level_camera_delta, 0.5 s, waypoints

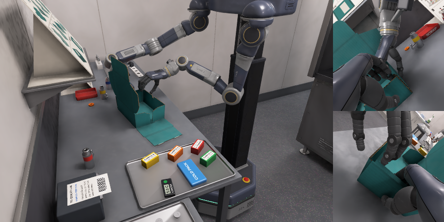R -213 544 1070, 7 99 -9, 62 -12 -78, 5, tips 16 39 123, 21 59 126, 3 59 125, -12 59 121, -28 57 109. L -127 493 1097, -46 88 -12, 85 48 23, 48, tips 15 -16 124, 21 -80 125, 4 -78 125, -13 -78 122, -27 -80 109. Base. Camera 570, -2 50 87, 100 4 0

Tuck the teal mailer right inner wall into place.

R500500500500500500495t500506498i499492498m500499499r500500500l500500500 L499524499500500498488t500500500i501504500m500500500r500500500 B500500500
